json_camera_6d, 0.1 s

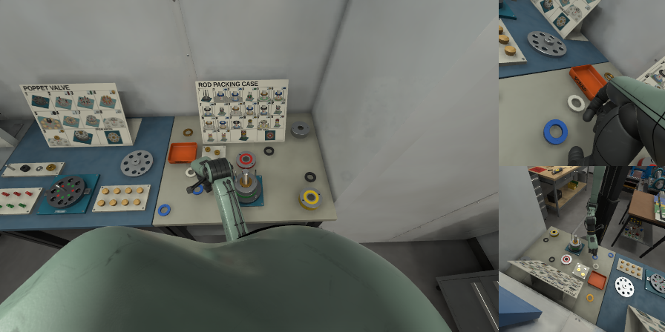R -196 66 901, -8 58 81, -53 -72 46, 28, tips 21 23 135, 21 89 137, 8 53 87, -14 49 77. Base. Head 34 58. Camera 880, 0 -53 -85
{"arm": {"position": [-0.196, 0.066, 0.901], "rotation": [-0.846, 0.389, -0.364, -0.526, -0.716, 0.458], "gripper": 0.028, "thumb": [0.021, 0.023, 0.135], "index": [0.021, 0.089, 0.137], "middle": [0.008, 0.053, 0.087], "ring": [-0.014, 0.049, 0.077]}, "base": [0.000, 0.000, 0.000], "head": [0.598, 1.010]}

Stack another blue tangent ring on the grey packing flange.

{"arm": {"position": [-0.224, 0.084, 0.932], "rotation": [-0.850, 0.431, -0.302, -0.526, -0.719, 0.454], "gripper": 0.034, "thumb": [0.021, 0.019, 0.134], "index": [0.021, 0.093, 0.136], "middle": [0.008, 0.052, 0.089], "ring": [-0.014, 0.048, 0.080]}, "base": [0.000, 0.000, 0.000], "head": [0.596, 1.010]}
